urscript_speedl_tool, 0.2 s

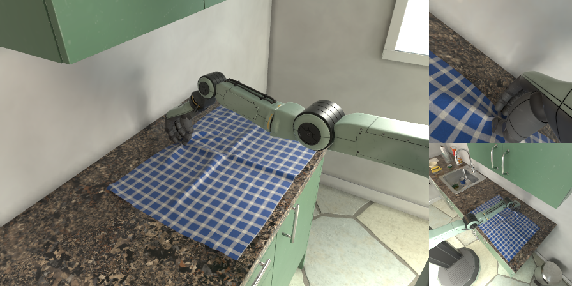R -135 663 979, -1 100 1, -83 -2 55, 15, tips 20 43 146, 27 77 149, 5 79 149, -16 78 146. Camera 681, -2 57 82, 100 3 0

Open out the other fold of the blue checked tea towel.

speedl(in_tool([0.000, 0.000, -0.002, 0.00, 0.00, 0.00]), a=5)
rq_move(255)
set_thumb([0.005, 0.042, -0.018])
set_index([0.002, -0.029, -0.011])
set_middle([0.000, -0.019, -0.005])
set_ring([0.000, -0.009, 0.000])
